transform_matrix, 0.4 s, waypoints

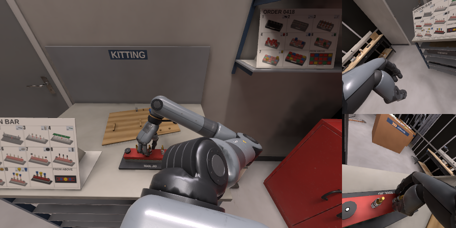R 245 -420 937, 0 0 -100, 48 88 0, 22, tips 17 28 123, 25 65 125, 6 66 125, -13 40 64. L 450 300 1128, 0 0 -100, -96 29 0, 32, tips 17 -22 124, 26 -71 124, 6 -71 124, -13 -40 67. Base. Head -77 36. Camera 69 -85 1414, 18 -78 -59, -98 -22 0
right matrix: -0.880 0.476 -0.002 0.245 0.476 0.880 0.000 -0.420 0.001 -0.001 -1.000 0.937; gripper: 0.022; thumb: 0.017 0.028 0.123; index: 0.025 0.065 0.125; middle: 0.006 0.066 0.125; ring: -0.013 0.040 0.064
left matrix: -0.290 -0.957 0.001 0.450 -0.957 0.290 -0.004 0.300 0.003 -0.003 -1.000 1.128; gripper: 0.032; thumb: 0.017 -0.022 0.124; index: 0.026 -0.071 0.124; middle: 0.006 -0.071 0.124; ring: -0.013 -0.040 0.067
base: 0.000 0.000 0.000
head: -1.349 0.636

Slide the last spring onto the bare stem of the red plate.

right matrix: -0.880 0.476 -0.002 0.245 0.476 0.880 -0.001 -0.420 0.001 -0.001 -1.000 0.943; gripper: 0.021; index: 0.025 0.065 0.124; ring: -0.013 0.040 0.067
left ring: -0.013 -0.040 0.066
